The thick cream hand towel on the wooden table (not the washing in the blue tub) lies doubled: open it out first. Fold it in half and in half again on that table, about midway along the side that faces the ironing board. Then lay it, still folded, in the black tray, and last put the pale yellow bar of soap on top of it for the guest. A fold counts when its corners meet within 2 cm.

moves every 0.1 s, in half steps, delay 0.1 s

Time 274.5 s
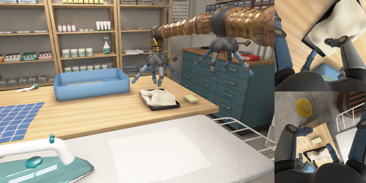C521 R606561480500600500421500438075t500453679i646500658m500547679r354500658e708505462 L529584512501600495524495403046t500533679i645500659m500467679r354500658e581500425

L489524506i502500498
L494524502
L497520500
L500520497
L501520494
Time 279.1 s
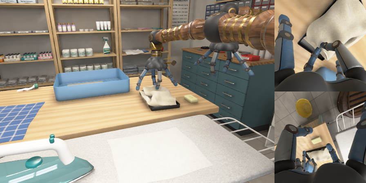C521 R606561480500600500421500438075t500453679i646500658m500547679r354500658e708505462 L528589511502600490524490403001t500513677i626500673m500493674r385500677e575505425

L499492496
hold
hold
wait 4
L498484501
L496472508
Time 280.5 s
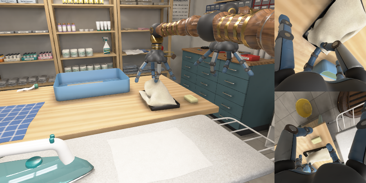C521 R606561480500600500421500438075t500453679i646500658m500547679r354500658e708505462 L526581517496600493524494403001t500513677i626500673m500493674r385500677e569503425

L497492520509502516500e494504499
L500494510507500510500
hold
L498498494
hold
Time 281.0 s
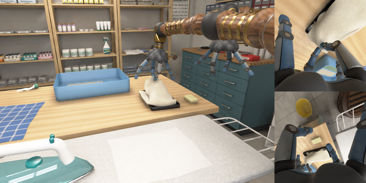C521 R606561480500600500421500438075t500453679i646500658m500547679r354500658e708506462 L525580522488599498524501403001t500513677i626500673m500492674r385500677e573502425

hold
hold
hold
L501498492
L500498490
hold
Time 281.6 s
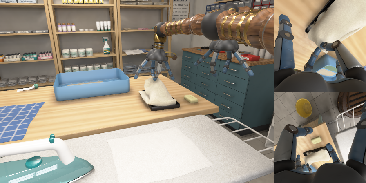C521 R606561480500600500421500438075t500453679i646500658m500547679r354500658e708506462 L525580522487599498524501403001t500513677i626500673m500492674r385500677e573502425

hold
hold
L497506482
L491514472
L490516467
L491516469
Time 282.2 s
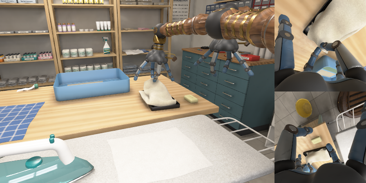C521 R606561480500600500421500438075t500453679i646500658m500547679r354500658e708506462 L524582518488599498524501403001t500513677i626500673m500492674r385500677e580501425

L491518474
L493522480
L495524484498500501500
L498526487
L500526490
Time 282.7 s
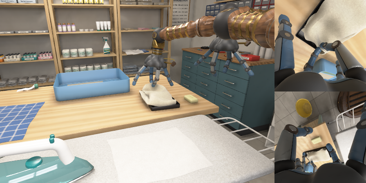C521 R606561480500600500421500438075t500453679i646500658m500547679r354500658e708506462 L522588513487599498524501403001t500513677i626500673m499492674r385500677e584502425

L500524490
L500514493
hold
hold
hold
hold
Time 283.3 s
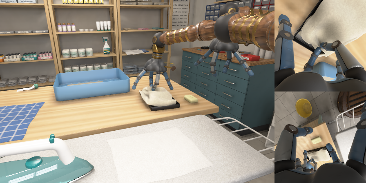C521 R606561480500600500421500438075t500453679i646500658m500547679r354500658e708506462 L522593512487599497524501403001t500513677i626500673m499492674r385500677e585505425

hold
L499498498
hold
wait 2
L493484498
L486470498
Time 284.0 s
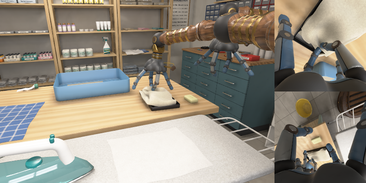C521 R606561480500600500421500438075t500453679i646500658m500547679r354500658e708506462 L522593512487599497524500403001t500513677i626500673m499492674r385500677e585505425

L482462496
L482462496
L480464497e464490499
L481466495e463486501
L481468495e466492498
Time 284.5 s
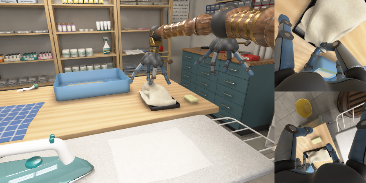C521 R606561480500600500421500438075t500453679i646500658m500547679r354500658e708505462 L516582513487599498524501403001t500513677i626500673m499492674r385500677e580499425

L478472494
L472478493
L468486491
L467490490
L466490488
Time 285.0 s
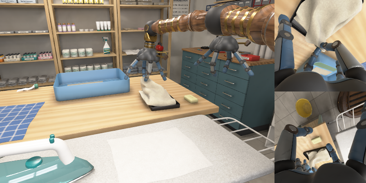C521 R606561480500600500421500438075t500453679i646500658m500547679r354500658e708505462 L509577512487599497524501403001t500513677i626500673m499492674r385500677e575498425

L466492488
L468492487
L468494487
L472494489
L482496493
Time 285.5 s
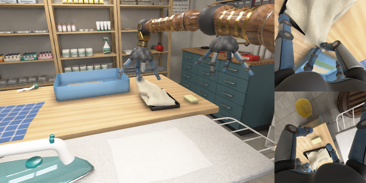C521 R606561480500600500421500438075t500453679i646500658m500547679r354500658e708505462 L501576510487599497524500403001t500513677i626500673m499492674r385500677e569498425

hold
hold
hold
hold
hold
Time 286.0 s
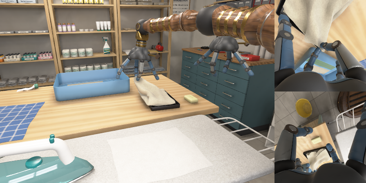C521 R606561480500600500421500438075t500453679i646500658m500547679r354500658e708505462 L499575510487599497524501403001t500513677i626500673m499492674r385500677e568498424

L501496494
hold
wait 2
L511502504502500496500
L521508511502500493500
L524510515502500493500
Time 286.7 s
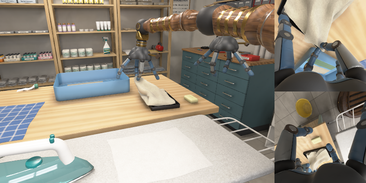C521 R606561480500600500421500438075t500453679i646500658m500547679r354500658e708505462 L500576510488599498524501403001t500513677i626500673m499492674r385500677e567498424

L524510515504500492500
L524508512504500489500
L526508511504500489500e462510493
L526510508504500489500
L528510507504500489500
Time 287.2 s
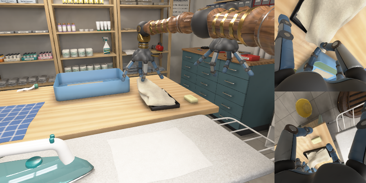C521 R606561480500600500421500438075t500453679i646500658m500547679r354500658e708505462 L507579515497600500524501403001t500513677i626500673m499492674r385500677e563500424

L526514505504500489500
L526512505504500489500
L524512502504500492500
L524514502504500495500
L523516500
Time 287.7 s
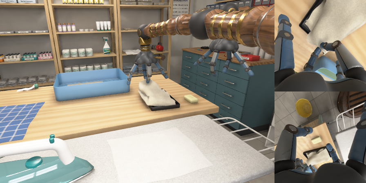C521 R606561480500600500421500438075t500453679i646500658m500547679r354500658e708505462 L515583519506600504525502403001t500513677i626500673m499492674r385500677e562501424

L520518500
L519520498500500503500
L518522497499500506500
L515520496498500507500
L512516496497500510500
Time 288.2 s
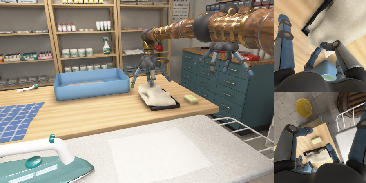C521 R606561480500600500421500438075t500453679i646500658m500547679r354500658e708505462 L520589520505600504525502403001t500513677i626500673m499492674r385500677e566504425

L509516496495500514500
L508518494495500516500
hold
hold
L500498493
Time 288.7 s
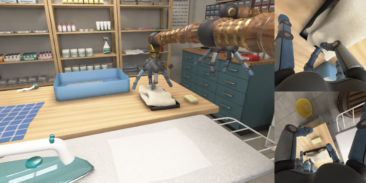C521 R606561480500600500421500438075t500453679i646500658m500547679r354500658e708505462 L522593520494600500524501403001t500513677i626500673m499492674r385500677e570509425

hold
L500496493
L495488486500500503500
L490480477498500504500
L488474474498500504500
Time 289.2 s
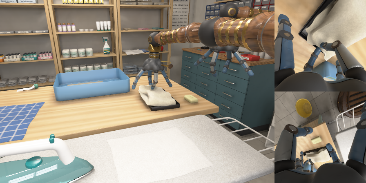C521 R606561480500600500421500438075t500453679i646500658m500547679r354500658e708505462 L521593519494600500524502403001t500513677i626500673m499492674r385500677e572508425

Re497504502 L486472475499500506500e506482501
L486474475499500506500
L486476475498500504500
L486478475498500504500
L485480474498500504500
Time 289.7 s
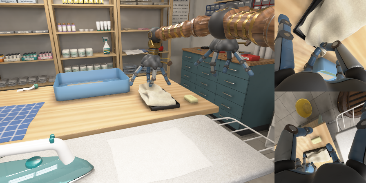C521 R606561480500600500421500438075t500453679i646500658m500547679r354500658e708505462 L517586513490599499524502403001t500513677i627500673m499492674r385500677e580501425

L486482475498500504500
L488486474
L487490472
L485492471
L485492471e494490499
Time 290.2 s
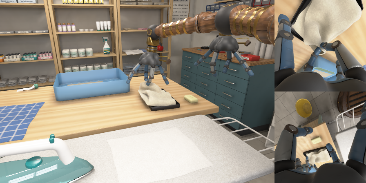C521 R606561480500600500421500438075t500453679i646500658m500547679r354500658e708505462 L514582507487599498524501403001t500513677i627500673m499492674r385500677e585497425

L487490472e494490499
L485490474
L488492474
L494496482
hold
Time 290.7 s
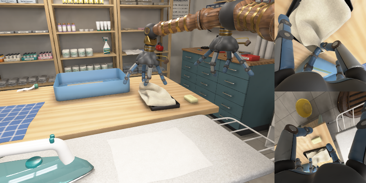C521 R606561480500600500421500438075t500453679i646500658m500547679r354500658e708505462 L510581500487599498524501403001t500513677i627500673m499492674r385500677e588493424

hold
L499498498
hold
hold
hold
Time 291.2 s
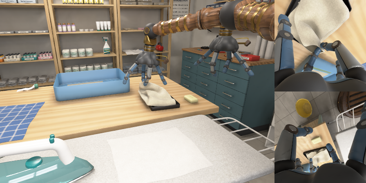C521 R606561480500600500421500438075t500453679i646500658m500547679r354500658e708505462 L509580500487599498524501403001t500513677i627500673m499492674r385500677e588493424

L504498509502500496500
L510500523503500490500
L512502526504500489500
L513504523504500489500
L519504521505500486500
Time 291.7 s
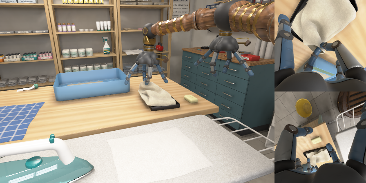C521 R606561480500600500421500438075t500453679i646500658m500547679r354500658e708505462 L512581505493600500524501403001t500513677i627500673m499492674r385500677e584494425

L520506517506500485500
L524508515506502485500
L524508515506500485500
L524510512506500488500e468506501
L523512510503500490500e473512498
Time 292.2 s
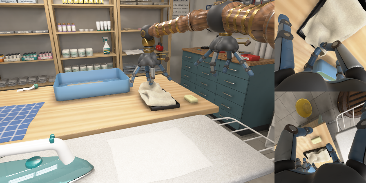C521 R606561480500600500421500438075t500453679i646500658m500547679r354500658e708505462 L519584511506600504525502403001t500513677i627500673m499492674r385500677e577495425

L520512507502500493500
L521516504
L520518503501500502500
L516520501499500506500
L514520499497500510500
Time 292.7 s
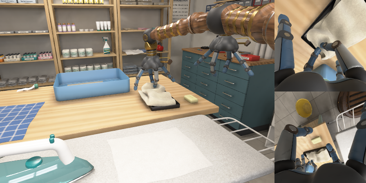C521 R606561480500600500421500438075t500453679i646500658m500547679r354500658e708505462 L525588513509599505525503403001t500513677i627500673m499492674r385500677e577497425

L512518499495500514500
L509516498496500518500
L505518496495500519500
L505510496495500514500
hold
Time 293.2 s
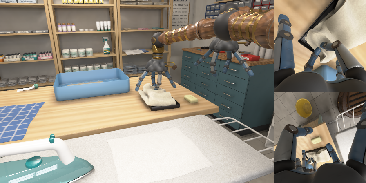C521 R606561480500600500421500438075t500453679i646500658m500547679r354500658e708505462 L527594513495600500524501403001t500513677i627500673m499492674r385500677e585503425

hold
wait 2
L499498496
L499498498t500485490i505500497m501518487r497500499
L498498501t500499496m501501496r485500493
L497498502t500516501i512500491m501480503r481500490
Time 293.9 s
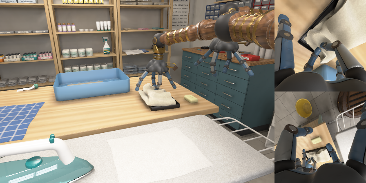C521 R606561480500600500421500438075t500453679i646500658m500547679r354500658e708505462 L527594514494600500524501403001t500513677i627500672m499492674r384500677e585504425

L495498504t500521502m500473505r478500486
L495498504t500522503i508500494m500472506r484500489
L495498504t500510501i510500492m500485503r487500490
L497498502i508500493m500495501
L498498504t500499500
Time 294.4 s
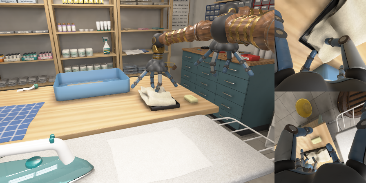C521 R606561480500600500421500438075t500453679i646500658m500547679r354500658e708505462 L526594516494600500524501403051t500536679i641500662m500465679r357500661e582505425

L498498504m500501500
L495498504i503500497
L495498504
L497498502i504500496
L498488501
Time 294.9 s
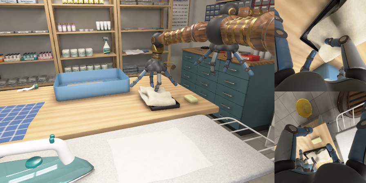C521 R606561480500600500421500438075t500453679i646500658m500547679r354500658e708505462 L525594518494600500524501403050t500535679i643500660m500465679r355500658e577507425

L496470498
L495456494e477484500
L497454492e480482500
L493456490e484486499
L488462484e489486498
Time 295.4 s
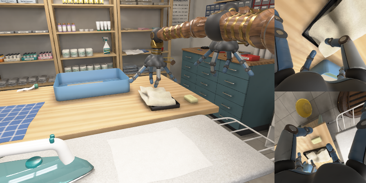C521 R606561480500600500421500438075t500453679i646500658m500547679r354500658e708505462 L524586519494600500524502403050t500535679i643500660m500465679r355500658e577502425

L482466473500500503500e503484500
L473468461498500504500e512478496
L467468453498500507500e514478499
L464468449498500507500e516482498
L468472454496500505500
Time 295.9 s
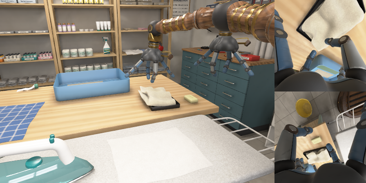C521 R606561480500600500421500438075t500453679i646500658m500547679r354500658e708505462 L518577511491600500524502403050t500535679i643500660m500465679r355500658e583494425

L471478462496500505500
L481484475
L492492486
hold
hold
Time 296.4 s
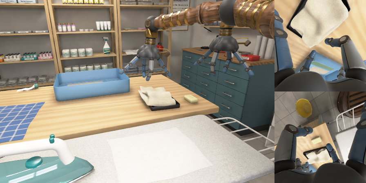C521 R606561480500600500421500438075t500453679i646500658m500547679r354500658e708505462 L512572503488599498524501403050t500535679i643500660m500465679r355500658e587490424

hold
hold
hold
L498498497
hold
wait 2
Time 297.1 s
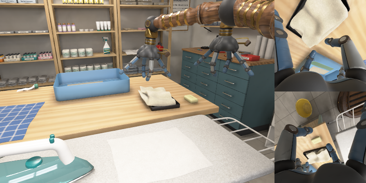C521 R606561480500600500421500438075t500453679i646500658m500547679r354500658e708505462 L511572503488599498524501403050t500535679i643500660m500465679r355500658e587490424

L503500500500490500500t500496500i503500497m500505500
L505504504502478499500
L508506507503470498500t500496500m500505500
L509506508502466496500i503500497m500503499
L510506507502464496500t500493497i501500499m500511495r502500501
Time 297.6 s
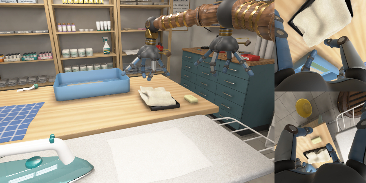C521 R606561480500600500421500438075t500453679i646500658m500547679r354500658e708505462 L513573505490599496544501410041t500530679i642500661m500470679r355500658e585493424

L510506507502464496500t500499500i504500497m500502499r499500499e466512501
L510506507502464496500t500495498i502500498m500508497r501500500e467514500
L509504508503464498500t500493497i498500501m500512495r502500502e468522504
L512506509503464498500t500501500i502500498m500498501r496500497e466520505
L512506509504464495500t500499500i499500501m500501500r497500497
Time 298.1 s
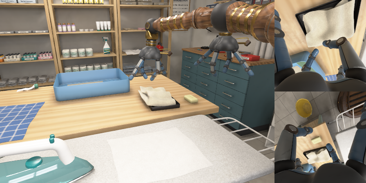C521 R606561480500600500421500438075t500453679i646500658m500547679r354500658e708505462 L516575508493600495571501429022t500523675i642500661m500482674r360500663e581495425

L510506507504464495500t500506503i504500496m500489505r495500496
L509506506502462496500m500493503r496500496
L510506507502462496500t500503502
L510506507505464496500
L510506507505464496500r497500497
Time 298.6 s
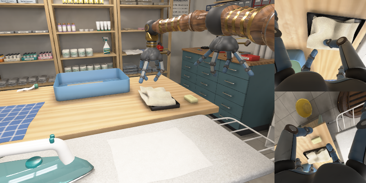C521 R606561480500600500421500438075t500453679i646500658m500547679r354500658e708505462 L520578511499600496593499463037t500528679i645500657m500472678r358500661e577498425

L510506507502464496500
L510506507502464496500e463510501
L510506507502464496500r497500497
L510504507503464498500
L512506506503464498500r497500497
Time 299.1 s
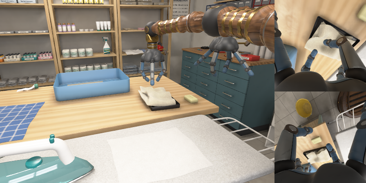C521 R606561480500600500421500438075t500453679i646500658m500547679r354500658e708505462 L523580515503600498600497498037t500528679i646500657m500472678r360500663e573499425

L512506506504464495500r497500497
L509506506504468495500r497500497
L505512504502476499500r497500497
L503520500502486499500
L503532498502494499500
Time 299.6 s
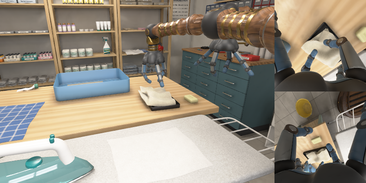C521 R606561480500600500421500438075t500453679i646500658m500547679r354500658e708505462 L525583517506600501597494524037t500528679i646500657m500472678r363500665e573502425

L501538494
L501534494r494500495
L499526496
L499524496
L499526496r495500496e475520497
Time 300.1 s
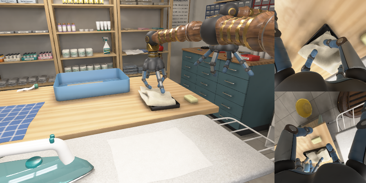C521 R606561480500600500421500438075t500453679i646500658m500547679r354500658e708505462 L525592517506600501597494525037t500528679i646500657m500472678r361500664e573507425

L499524496r495500496
L499520496t500502500m500498500r495500496
L504512495r496500496
L505504496501502502500t500503500m500495501
L506500495501504502500t500504500m500494501
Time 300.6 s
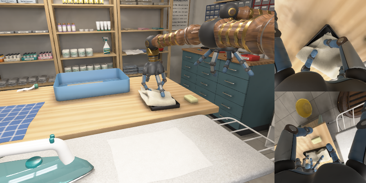C521 R606561480500600500421500438075t500453679i646500658m500547679r354500658e708506462 L525597517506600501597494524038t500529678i646500657m500472678r356500659e571509425

L506502495t500505501m500493502
L505502496500502500500t500506501m500492502
L505502496t500507501m500492502
L505500494500502500500t500507501m501491502
L505498494500504500500t500505500
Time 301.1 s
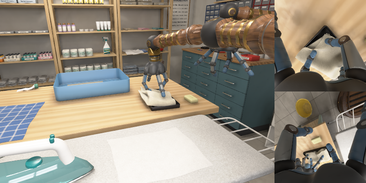C521 R606561480500600500421500438075t500453679i646500658m500547679r354500658e708506462 L527597518505600501597495522050t500536679i646500657m499466678r354500658e573509425

L504484495m501492502
L501466494
L499456496t500497499i500500501m500503499
L499456496t500491497i498500502m500514495r505500504
L498458494t500498500i500500501m500504499r499500500
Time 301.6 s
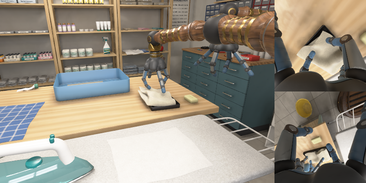C521 R606561480500600500421500438075t500453679i646500658m500547679r354500658e708506462 L527590518505600501598495521058t500538678i646500657m500461679r354500658e575506425

L494458492t500498499i499500501m500505498r500500501e479484499
L484462485498498501500t500494498i494500505m500509497r505500504e479486499
L470468477t500501501i500500499m500497501r499500499e480490497
L458472471500498503500e482492499
L450472467498496504500r497500497e479490496
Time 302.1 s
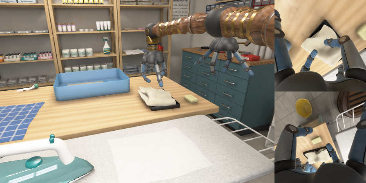C521 R606560480500600500421500438075t500453679i646500658m500547679r354500658e708505462 L522580514504600501598496522043t500533677i642500660m500470676r360500663e576500425

L448474464498496504500i503500498r495500496e478492497
L448472464498496504500i500500501r495500496e478492497
L457478470500498503500i501500500r497500497e480498497
L467482477500498503500r496500496e479500499
L482490486r498500498
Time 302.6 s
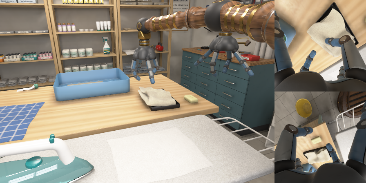C521 R606561480500600500421500438075t500453679i646500658m500547679r354500658e708505462 L509574506501600500597499525052t500536679i646500657m500464678r356500660e575495425

Li499500500
hold
hold
L507504512504502502500t500506500m500494500
L515510529505504504500t500512500i501500500m500488500
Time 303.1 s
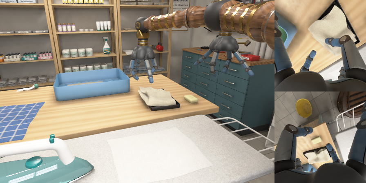C521 R606561480500600500421500438075t500453679i646500658m500547679r354500658e708505462 L508573506500600500597500525053t500536679i645500657m500464678r354500657e574494425

L519512538507506502500t500516500m500483500
L517514540508506501500t500518500m500481501
L519514538510506503500t500518500m500481501
L519514538510506503500t500518500m500481500
L520514540510506503500
